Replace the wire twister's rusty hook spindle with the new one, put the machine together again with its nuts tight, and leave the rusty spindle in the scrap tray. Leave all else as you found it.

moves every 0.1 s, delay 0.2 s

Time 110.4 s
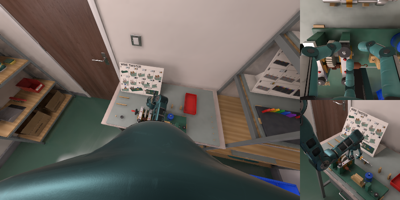C560 R503699344500600500577500436041t500470653i524514653m476514652e504647268

R498500495
R501500500
hold
hold
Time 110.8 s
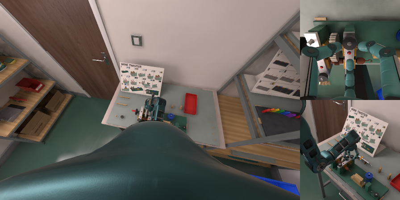C560 R501699341500600500577500436040t500472652i524514653m476514652e504648265

hold
hold
R499499499
hold
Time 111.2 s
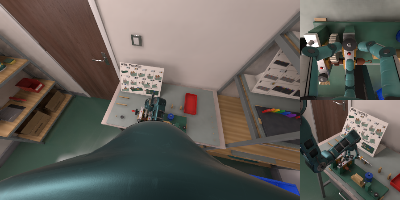C560 R501700340500600499577500436040t500472652i524514653m476514652e504648264

hold
hold
hold
R498501506t500501500i498499500
